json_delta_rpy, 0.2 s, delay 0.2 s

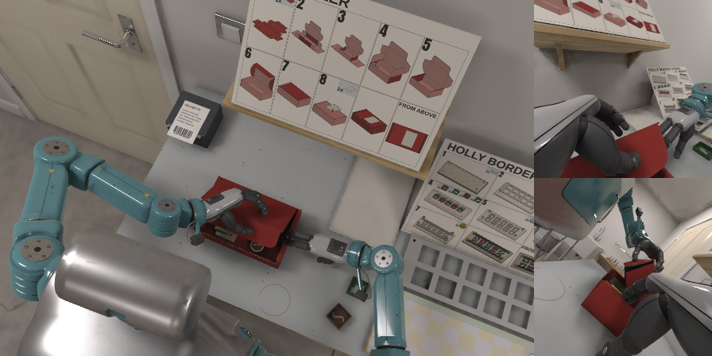R 390 -168 918, -2 49 -87, -4 87 49, 90, tips 15 -5 125, 21 99 125, 4 100 125. L 376 -40 1022, 6 -71 -70, -96 14 -23, 39, tips 14 -20 124, 21 -74 125, 4 -74 126. Base. Camera 9 -245 2281, 35 17 -92, 44 -90 0

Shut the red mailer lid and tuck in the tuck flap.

{"right": {"grip": 0.78}, "left": {"position": {"x": -5.7, "y": -0.5, "z": -10.9}, "rotation": {"roll": -0.8, "pitch": -5.6, "yaw": -2.1}, "grip": 0.38}}
